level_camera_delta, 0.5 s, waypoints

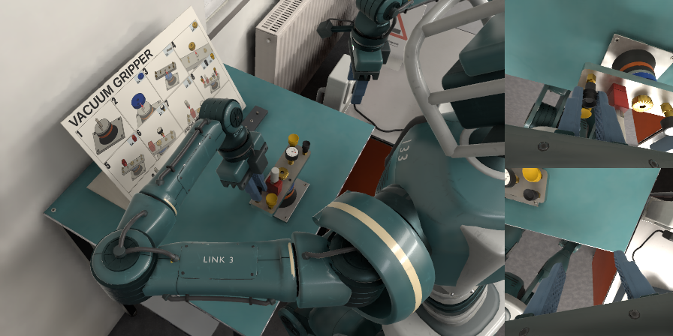R 226 669 672, 0 100 0, 2 0 100, 60. L 20 770 470, 33 93 -16, 44 0 90, 16. Base. Camera 892, 1 82 57, 100 -1 0

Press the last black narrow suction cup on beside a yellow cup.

R501501499 L500506500500500500493 B500500500
